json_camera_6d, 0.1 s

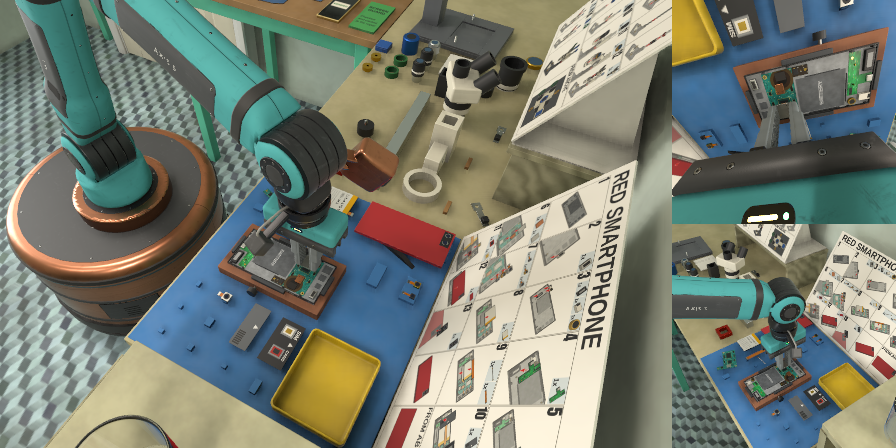R -44 55 700, -2 61 79, -89 -38 27, 15. Camera 639, 2 -61 -80
{"arm": {"position": [-0.044, 0.055, 0.700], "rotation": [-0.461, 0.700, -0.546, -0.887, -0.377, 0.266], "gripper": 0.015}}

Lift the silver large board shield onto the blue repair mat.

{"arm": {"position": [-0.021, 0.052, 0.699], "rotation": [-0.461, 0.700, -0.546, -0.887, -0.377, 0.266], "gripper": 0.010}}
